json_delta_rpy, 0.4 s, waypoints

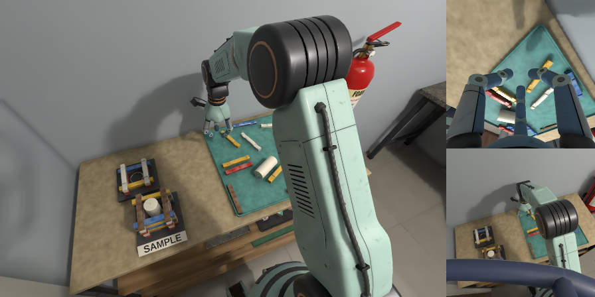R 547 6 977, 0 2 -100, 26 -96 -2, 31, tips 0 -23 147, 20 12 146, -20 12 146. Base. Head -22 51. Camera 42 182 1533, 59 -23 -77, -37 -93 0

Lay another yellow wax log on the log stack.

{"arm": {"position": {"x": 8.4, "y": -60.8, "z": -29.4}, "rotation": {"roll": -1.0, "pitch": -0.3, "yaw": 3.6}, "grip": 0.21, "thumb": {"thumb_x": 0.0, "thumb_y": -0.5, "thumb_z": 0.1}, "index": {"index_x": 0.1, "index_y": 0.0, "index_z": 0.0}, "middle": {"middle_x": -0.3, "middle_y": 0.1, "middle_z": 0.1}}, "base": {"forward": -0.2, "left": 0.1, "turn_left": 0.0}, "head": {"pan": 0.1, "tilt": -0.1}}
